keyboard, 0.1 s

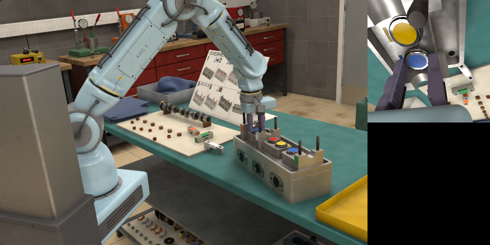R 179 416 1137, 0 100 0, -94 0 -34, 29. Base. Camera 535, -3 32 95, 100 9 0

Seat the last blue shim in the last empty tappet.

> x29
